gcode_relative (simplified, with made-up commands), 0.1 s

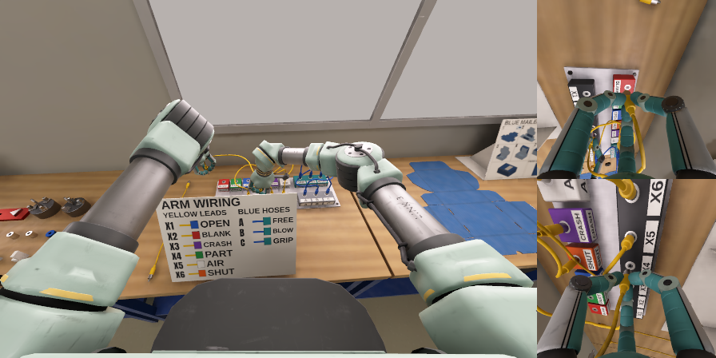R 609 36 85, 17 12 -98, -89 44 -10, 7, tips 0 -13 144, 10 6 143, -8 6 142. L 675 268 151, 20 -11 -97, 76 65 8, 7, tips 0 15 144, 9 -4 144, -9 -4 144. Base. Head 0 46. Camera 109 1 682, 69 0 -72, 0 -100 0

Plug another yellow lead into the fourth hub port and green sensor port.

T1 G91 G1 X-0.4 Y0.6 Z-2.6 A0.0 B0.5 C0.0 S21.2
T2 G91 G1 X-0.1 Y0.3 Z0.0 A0.0 B0.0 C0.0 S22.0
